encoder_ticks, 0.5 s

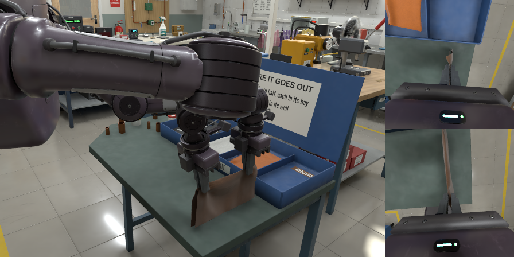R joints 85 14 -104 96 -68 -17 149, 460 16 124, 21 8 -98, 36 -93 0, 8. L joints 45 -8 -3 51 -65 -96 94, 616 79 118, 6 3 -100, 36 -93 -1, 2. Torso joints 787. Base. Camera 231 -634 562, 27 89 -37, 96 -28 3
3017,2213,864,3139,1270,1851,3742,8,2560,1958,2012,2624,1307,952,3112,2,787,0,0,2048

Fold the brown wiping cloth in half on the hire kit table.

3022,2239,865,3151,1271,1855,3728,0,2584,1954,1990,2594,1305,970,3136,3,786,0,0,2048
